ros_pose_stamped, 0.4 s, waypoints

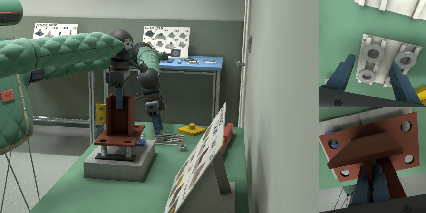R 698 -188 221, 0 0 -100, 17 -99 -1, 5. L 745 110 55, 20 3 -98, -14 99 0, 56. Camera 1267 -1611 602, -28 93 -24, 96 29 2
right_pose: {position: {x: 0.6985, y: -0.1879, z: 0.2205}, orientation: {x: -0.996, y: -0.086, z: 0.001, w: 0.003}}
right_gripper: {position: 0.0049}
left_pose: {position: {x: 0.7450, y: 0.1101, z: 0.0555}, orientation: {x: -0.068, y: 0.992, z: 0.006, w: 0.102}}
left_gripper: {position: 0.0565}

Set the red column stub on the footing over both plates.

right_pose: {position: {x: 0.6967, y: -0.1742, z: 0.2258}, orientation: {x: -0.997, y: -0.076, z: 0.001, w: 0.000}}
right_gripper: {position: 0.0003}
left_pose: {position: {x: 0.7445, y: 0.1099, z: 0.0559}, orientation: {x: -0.068, y: 0.993, z: 0.005, w: 0.094}}
